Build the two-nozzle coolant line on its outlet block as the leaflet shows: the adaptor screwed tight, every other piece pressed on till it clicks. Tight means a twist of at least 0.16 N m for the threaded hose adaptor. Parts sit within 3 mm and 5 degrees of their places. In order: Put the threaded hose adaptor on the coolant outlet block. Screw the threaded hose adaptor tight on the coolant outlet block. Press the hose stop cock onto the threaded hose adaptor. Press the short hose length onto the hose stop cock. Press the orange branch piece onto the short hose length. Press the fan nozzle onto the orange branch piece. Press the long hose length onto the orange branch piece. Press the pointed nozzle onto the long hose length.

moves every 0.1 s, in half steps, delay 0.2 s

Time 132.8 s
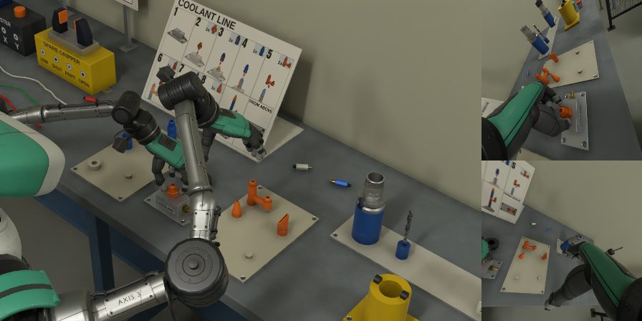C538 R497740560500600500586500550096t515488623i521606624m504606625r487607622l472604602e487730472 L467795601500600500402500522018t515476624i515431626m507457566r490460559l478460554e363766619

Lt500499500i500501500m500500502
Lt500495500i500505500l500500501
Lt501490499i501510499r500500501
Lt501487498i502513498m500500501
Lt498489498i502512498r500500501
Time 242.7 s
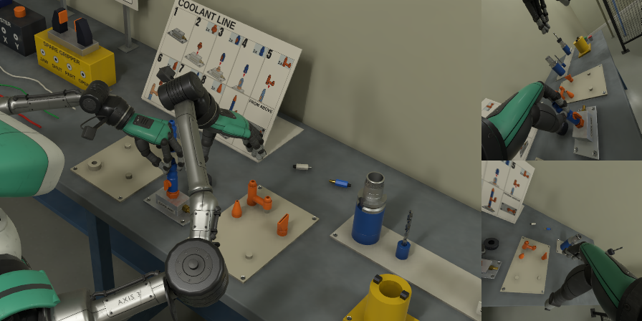C538 R497740560500600500586500550096t515488623i521606624m504606625r487607622l472604602e487730472 L464779600532595495409532525003t514458621i523452623m505428630r490457556l478458551e346761618

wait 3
L500508500
L500504500t505487494
L500502500
L498500501
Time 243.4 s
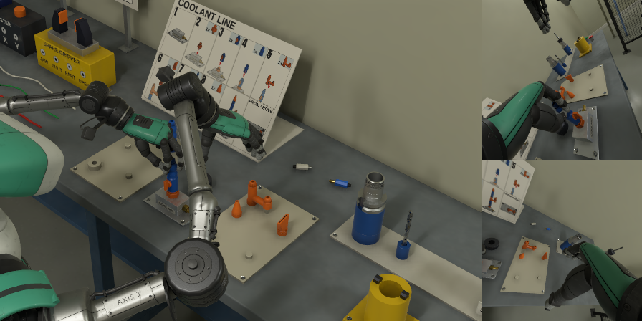C538 R497740560500600500586500550096t515488623i521606624m504606625r487607622l472604602e487730472 L464779600532595495409532524003t514457621i524452623m506428630r490457556l478458551e345761618

L498498501
L498496501
L498494501
Lt506487495
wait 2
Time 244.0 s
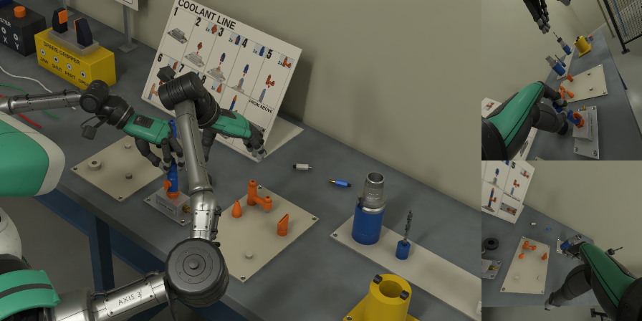C538 R497740560500600500586500550096t515488623i521606624m504606625r487607622l472604602e487730472 L464779600531595495408531525003t515457621i524451623m506427630r490457556l478458551e346761618

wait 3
L499496498t503494498i500499501m499517495
L499498498t500501500i500501500m500501500
Li500499500m500499500
L497500497t500501500i500498500m501498500
L499500496t501502500i500497500m501499499
L499500496t501503500i500497500m500499499
L499500496t501511502i502486501m501499497r500502504l500501503
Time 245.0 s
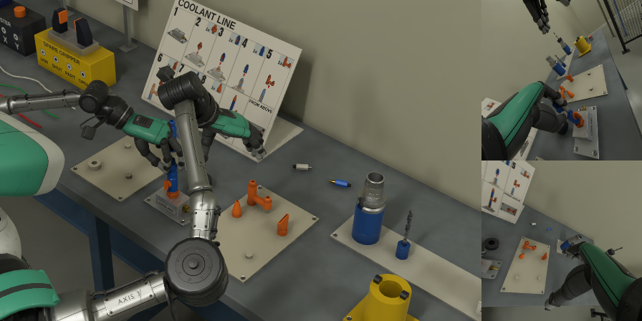C538 R497740561500600500586500550096t515488623i521606624m504606625r487607622l472604602e487730472 L463779600532595495408532525008t514459621i524449624m505424631r490457556l478458551e345761618

L500500497t500518502i501478501m501497495r500501504
L502500499t500523502i502474501m501493494r500502507l501502506
L502500499i498479500l500501503
L502500499t500510501i498491501m500498500r500500503l500500503
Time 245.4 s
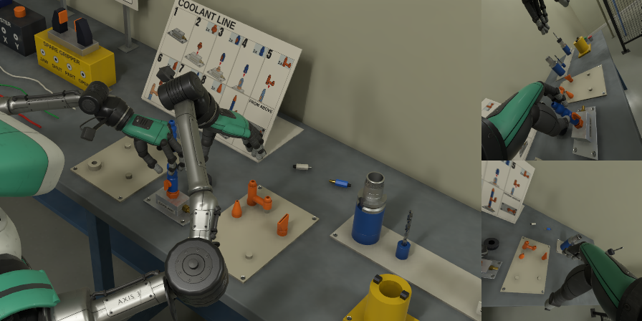C538 R497740560500600500586500550096t515488623i521606624m504606625r487607622l472604602e487730472 L463779599532595495409532525031t515473623i525432625m506422626r490458559l478459554e345761618

L503498497r500500502l500500502
L504498499i500502500m500503501r500500502e504496502
hold
L504498502m500501500r500500502l501500501
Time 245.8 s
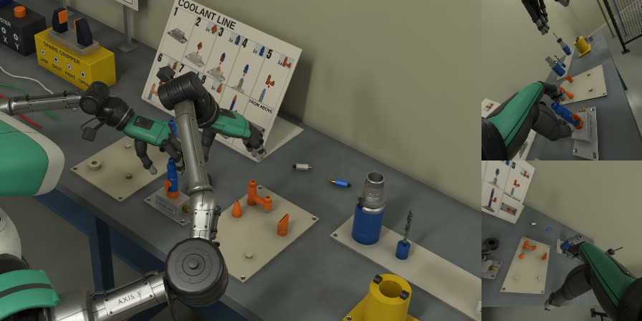C538 R497740560500600500586500550096t515488623i521606624m504606625r487607622l472604602e487730472 L464779599532595495409532525053t515487624i524419626m506419625r490459564l478460558e346761618

L506500501
L506500501
L506500501l500501501
L504498502
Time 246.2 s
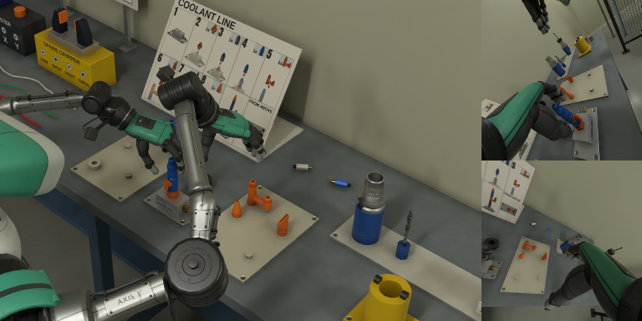C538 R497740560500600500586500550096t515488623i521606624m504606625r487607622l472604602e487730472 L465779599532595495409532525052t515487625i524420625m506420625r490459566l479460559e347761618

L503498500
hold
hold
L500500500
hold
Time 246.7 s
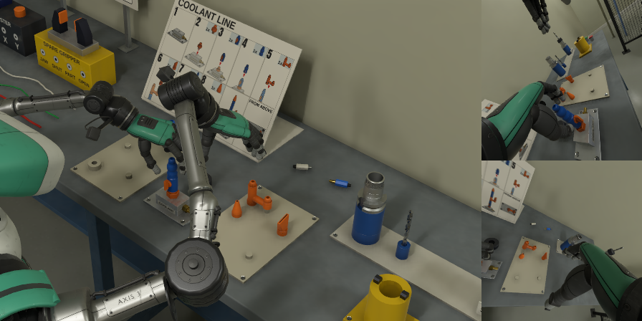C538 R497740560500600500586500550096t515488623i521606624m504606625r487607622l472604602e487730472 L466779599532595495409532525052t515487625i524420625m506420625r490459566l479461560e348762618

hold
Rr500499500
Ri501500500m501500500r500480501l501492504
Ri502500500m502500500r501448487l503463506
Ri502500500r502438457l507439486
Rr502459447l506447460
Rl504474456
